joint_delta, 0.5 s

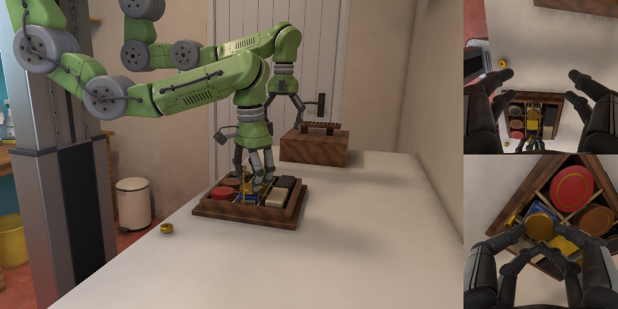R joints -15 8 34 65 138 128 12, 550 -53 73, 7 8 -99, -75 66 0, 37, tips 18 -28 146, 18 25 146, -18 4 146, -18 -6 146. L joints 6 -6 85 27 130 133 -50, 537 250 163, 0 0 -100, 100 10 0, 79, tips 19 48 146, 18 -48 147, -18 -48 147, -18 48 146. Torso joints 847. Base. Camera 763 -740 333, -36 90 -26, 93 37 0

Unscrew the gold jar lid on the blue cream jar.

R502495526470507514281485t500516495i500478492m500478487r500521488 L500500500500500500500501t500500500i500500500m500500500 B500500500
